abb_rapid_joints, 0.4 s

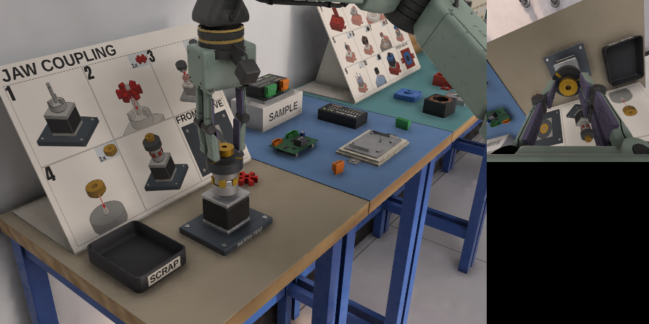R joints 19 113 -74 106 -63 98 -88, 565 279 1007, 0 0 -100, 1 100 0, 37. Torso joints 618. Camera -57 602 1322, 78 -44 -45, -50 -87 -1
MoveAbsJ [19.2,113.3,-74.0,105.9,-62.9,98.0,-87.8], vmax, fine, tool0;
g_MoveTo 37.1;
Set_torso [618.1];

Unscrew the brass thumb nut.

MoveAbsJ [19.4,113.5,-74.3,105.9,-62.7,97.5,-38.1], vmax, fine, tool0;
